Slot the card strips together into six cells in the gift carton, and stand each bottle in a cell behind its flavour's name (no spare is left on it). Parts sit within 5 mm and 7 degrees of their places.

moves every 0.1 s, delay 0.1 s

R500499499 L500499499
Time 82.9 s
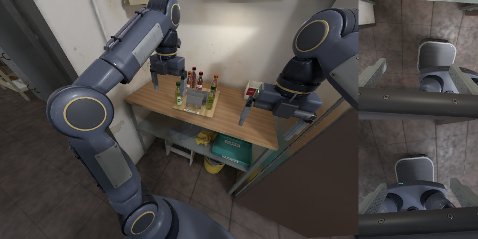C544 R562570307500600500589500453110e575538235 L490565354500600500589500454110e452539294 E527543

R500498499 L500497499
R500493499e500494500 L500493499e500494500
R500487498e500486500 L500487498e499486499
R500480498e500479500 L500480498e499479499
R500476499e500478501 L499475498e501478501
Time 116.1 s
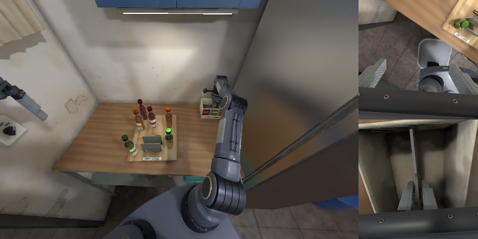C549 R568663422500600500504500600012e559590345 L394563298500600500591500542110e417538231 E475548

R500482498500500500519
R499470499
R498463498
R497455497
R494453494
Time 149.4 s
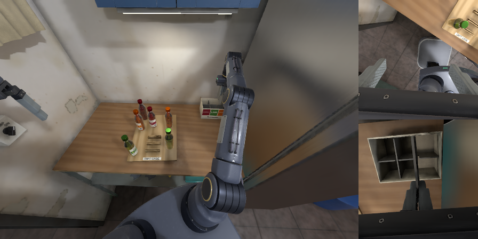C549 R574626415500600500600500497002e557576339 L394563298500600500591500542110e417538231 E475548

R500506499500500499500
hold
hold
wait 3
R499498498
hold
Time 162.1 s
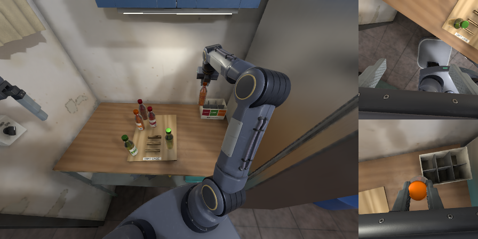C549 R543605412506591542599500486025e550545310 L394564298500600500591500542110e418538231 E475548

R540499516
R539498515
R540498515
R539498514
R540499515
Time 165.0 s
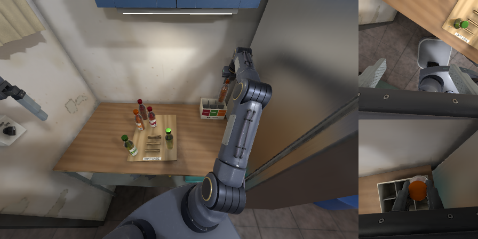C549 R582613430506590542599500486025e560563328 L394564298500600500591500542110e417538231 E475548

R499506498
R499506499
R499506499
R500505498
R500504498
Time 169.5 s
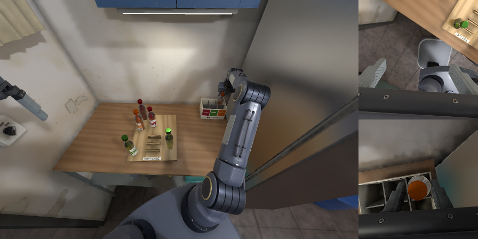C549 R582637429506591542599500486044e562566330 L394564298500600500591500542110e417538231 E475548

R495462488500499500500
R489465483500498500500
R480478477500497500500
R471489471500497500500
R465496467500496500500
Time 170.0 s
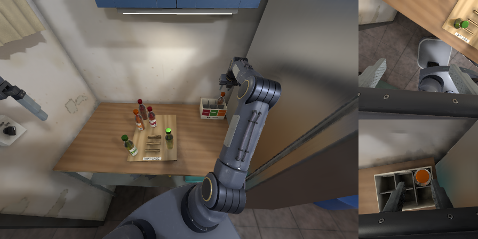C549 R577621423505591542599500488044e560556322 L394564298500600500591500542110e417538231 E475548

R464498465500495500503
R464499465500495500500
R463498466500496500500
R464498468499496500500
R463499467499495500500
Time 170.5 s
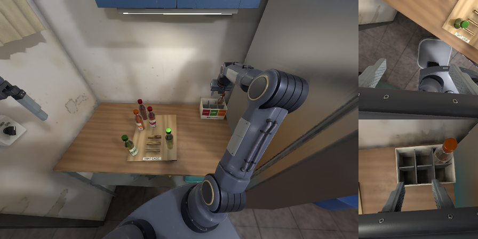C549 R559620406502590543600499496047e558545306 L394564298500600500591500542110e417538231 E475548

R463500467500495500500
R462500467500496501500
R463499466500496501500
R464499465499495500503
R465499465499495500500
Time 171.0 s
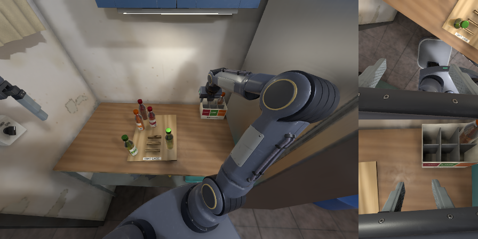C549 R540620390499590543600500504047e558540293 L394564298500600500591500542110e418538231 E475548

R465499466500495500500
R465500466500496500500
R465500466500496500500
R464500467499495500500
R463500468500495501500
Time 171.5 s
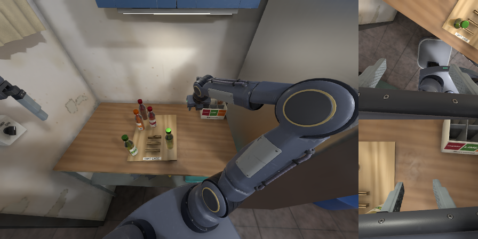C549 R521620372496590542599499512050e560538285 L394564298500600500591500542110e418538231 E475548

R463500466500495501500
R465500466500496500500
R465500466499496500500
R464500466499495500503
R463500466500495500500
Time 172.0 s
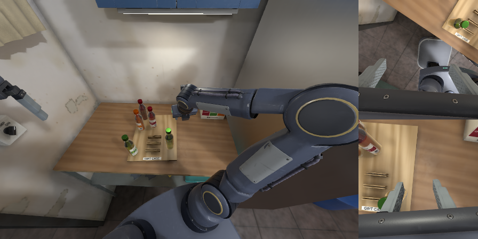C549 R502621356492590542598499520050e561538283 L394564298500600500591500542110e418538231 E475548

R465503468500496500500
R473514479500497501500
R482525489499497501500
R490532499
R495532504
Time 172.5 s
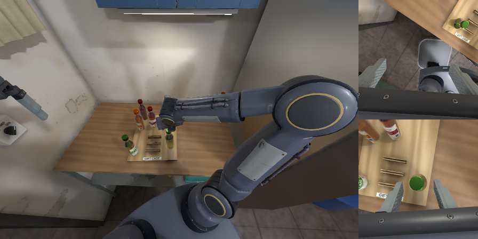C549 R487626344489591541596500526053e556538289 L394564299500600500591500542110e418538232 E475548

R499525504
R501516502
R501507501
hold
hold
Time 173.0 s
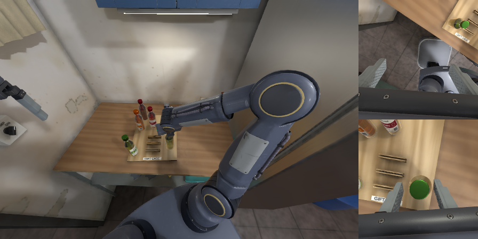C549 R485637346489591540596500527053e549538295 L394564298500600500591500542110e418538231 E475548

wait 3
R501500499
hold
R501500500
hold
hold
R502499499501500500487
R503499500501500500460
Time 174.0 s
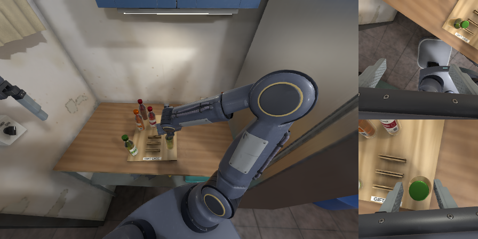C549 R485638346489591540596500527053e549538295 L394564298500600500591500542110e418538231 E475548

R502499500500500500460
R501500499500500500460
R500500499500500500460
R501499499500500500473
hold
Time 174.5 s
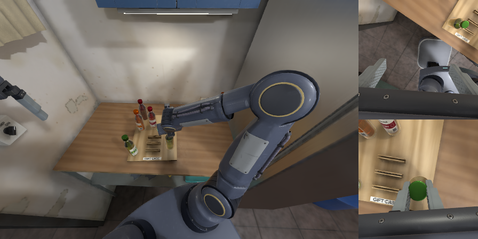C549 R486638346489590541596500527025e549538295 L394564298500600500591500542110e418538231 E475548

R501499499
hold
hold
R501494499
R501486499
R500475500
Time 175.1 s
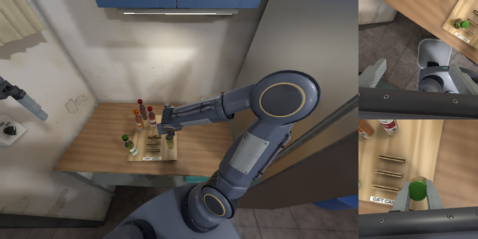C549 R486637346489591541596500527025e550538294 L394564298500600500591500542110e418538231 E475548

R500466500
R502461502
R505461505501501500500
R513470514501504500500
R521480521501505500500
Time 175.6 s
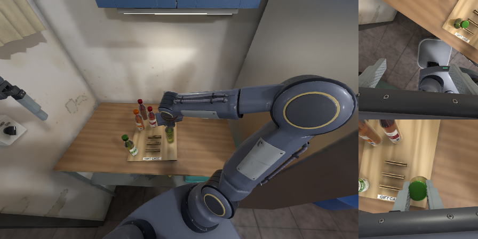C549 R487620348490591541597499526025e556538288 L394564298500600500591500542110e418538231 E475548

R527488526500506500500
R530490528500507500500
R531491529500507500500
R531491529501507500500
R531491529501507500500
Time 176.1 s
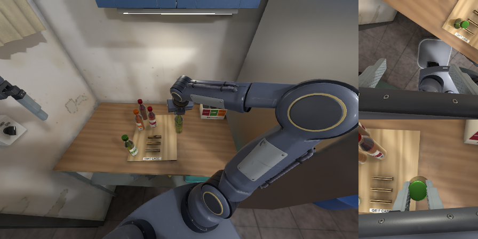C549 R500615360494591541599499516025e559538286 L394564298500600500591500542110e418538231 E475548

R531491529501507500500
R531491529500507500500
R530491528500507500500
R531490529500507500500
R531490529501507500500
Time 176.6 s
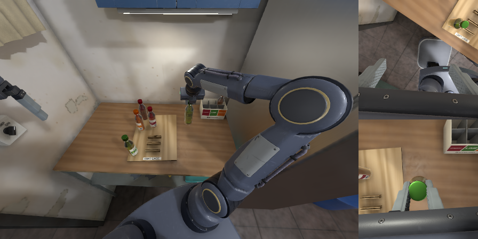C549 R517610377500591542600499502025e558538288 L394564298500600500591500542110e418538231 E475548

R531491530501507500500
R530491531501507500500
R529491531500506500500
R530491531500506500500
R530494530501505500500
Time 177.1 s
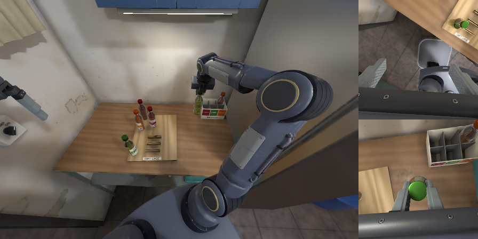C549 R533607393504591541600500491025e556540295 L394564298500600500591500542110e418538231 E475548

R530496530501503500500
R529498529e501511523
R530498529
R530497529
R529495530
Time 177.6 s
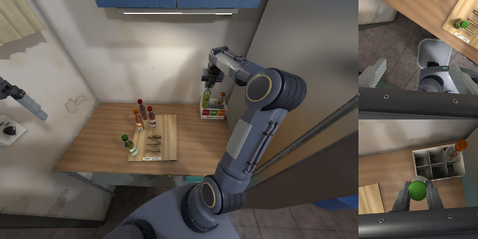C549 R548606409506591541599500487025e555544306 L394563298500600500591500542110e418538231 E475548

R529496531
R527498530
R528499529
R527500527
R522505520
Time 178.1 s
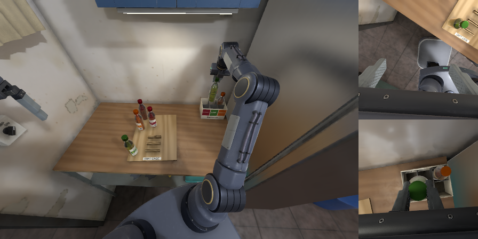C549 R563606425505591541599500487025e556554321 L394563298500600500591500542110e417538231 E475548

R514509513
R507510506
R503507502
R500503499
hold
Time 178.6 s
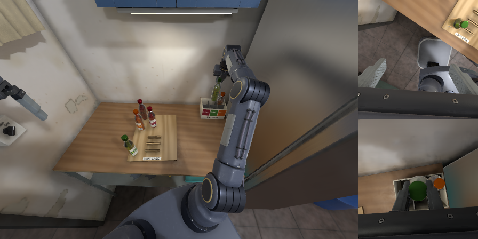C549 R569610431506591542599500487025e557561328 L394563298500600500591500542110e417538231 E475548

hold
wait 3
R499497497
hold
hold
hold
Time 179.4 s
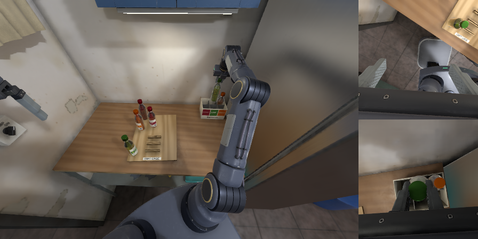C549 R568611430506591542599500487025e557561328 L394563298500600500591500542110e417538231 E475548

R498499499
R497500499501500500500
R497502499
R498503498
R498505498
R499506498
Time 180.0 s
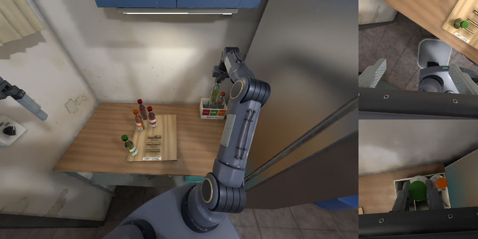C549 R567613430506590542599500487025e557561327 L394563298500600500591500542110e417538231 E475548

R500507498
R501507498
R500506498
R500505498
R500503498
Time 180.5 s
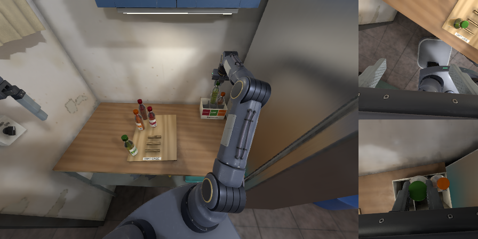C549 R567617430506590542599500487025e557561327 L394563298500600500591500542110e417538231 E475548

R500501498
hold
hold
hold
R499501498
R499505498
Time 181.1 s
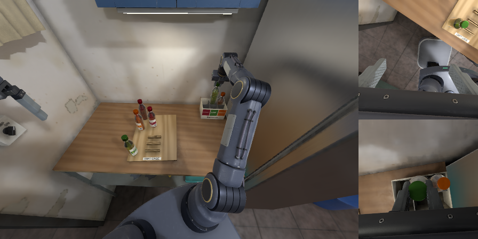C549 R567618430506591542599500487025e557561327 L394563298500600500591500542110e417538231 E475548

R500511498
R500515499
R500519498
R500521498
R500522497
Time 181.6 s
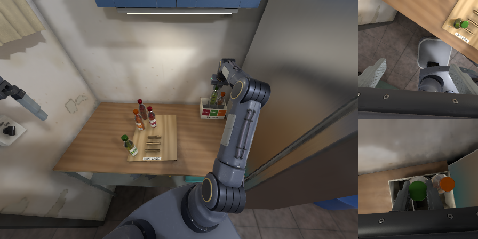C549 R567625430506590542599500487025e558562328 L394563298500600500591500542110e417538231 E475548

R499521498
R499519498
R499516498
R499511497
R499506497
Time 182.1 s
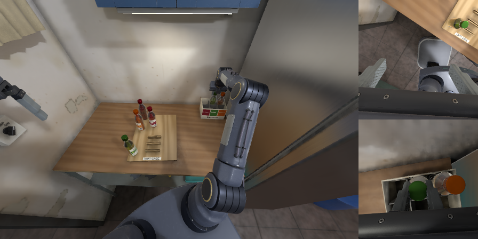C549 R567638430506590542599500487025e558564329 L394563298500600500591500542110e417538231 E475548

R499501498
hold
hold
R500500499500500500519
hold
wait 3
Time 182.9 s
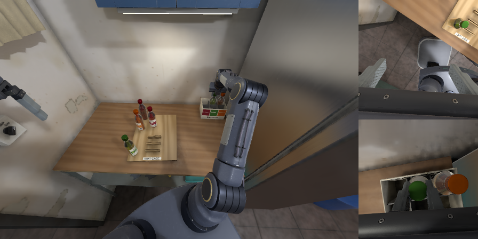C549 R567639430506590542599500487025e559564330 L394563298500600500591500542110e418538231 E475548

hold
hold
hold
R500491498
R499483496
R499471494
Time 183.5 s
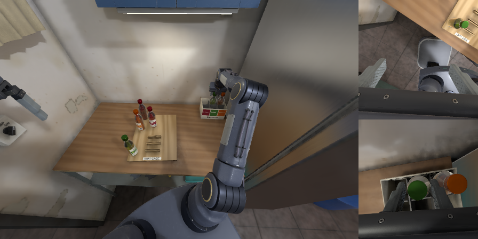C549 R567638430506591542599500487044e558564330 L394563298500600500591500542110e417538231 E475548

R498465492
R493462490
R485467488500499500500
R472479485500498500500
R461491482500497500500
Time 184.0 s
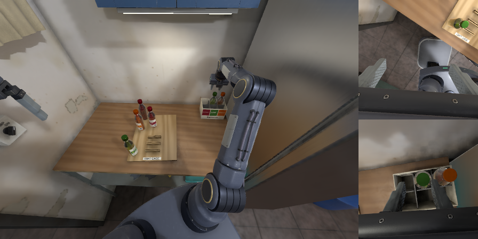C549 R564622426506590543599500488044e557557324 L394563298500600500591500542110e417538231 E475548

R454498481500496500500
R455499482500496500503
R454499482500496500500
R453498482500497500500
R452498481499497500500
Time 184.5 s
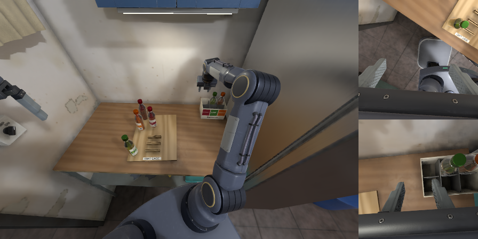C549 R540620417503590543600499495047e552550317 L394563298500600500591500542110e418538231 E475548

R453498481499496500500
R453499482500496500500
R453500483500496500500
R454500483500496500500
R454500482500496501503e490499500
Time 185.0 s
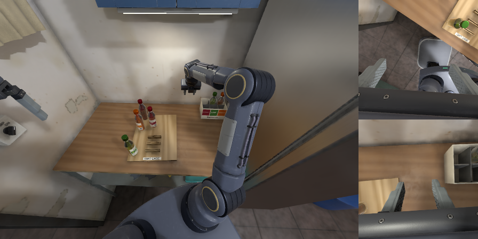C549 R515620409500590543600499501047e545547314 L394563298500600500591500542110e418538231 E475548

R454500481500496501500
R455500481500496500500
R453499481500496500500
R452499481500496500500
R452499482500496500500
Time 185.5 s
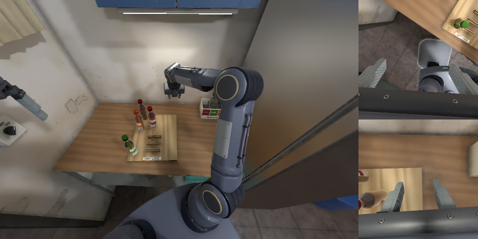C549 R491620400497590543600499508050e538546313 L394563298500600500591500542110e418538231 E475548

R453499482500496500500
R454500482500497500500
R454500482500497501503
R454500481500496501500
R458502484500496500500
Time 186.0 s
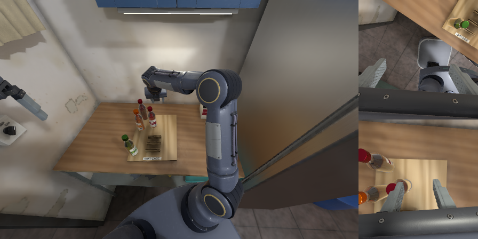C549 R466620391494590542599500514050e526547314 L394563298500600500591500542110e418538231 E475548

R468512490500497500500
R479524496
R491532503
R497533505
R501525505
